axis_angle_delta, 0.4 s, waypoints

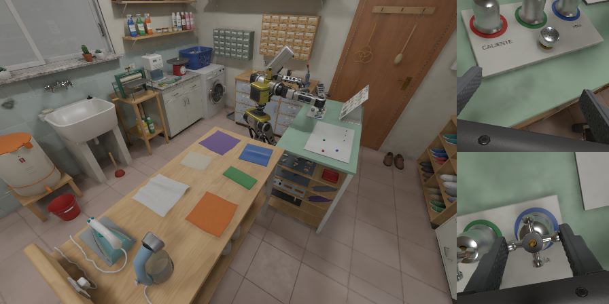R 420 -389 953, 12 -27 -95, -91 -42 0, 58. L 519 -142 951, -11 -77 -63, -99 14 0, 110. Base. Camera -1332 -1322 1797, 44 64 -63, 83 -56 1

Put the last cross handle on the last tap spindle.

right position: 0.0 0.0 -0.1; rotation: 0.36 0.78 0.51 0.1; gripper: 7.0
left position: 0.0 0.0 0.0
base: 0.0 0.0 0.0
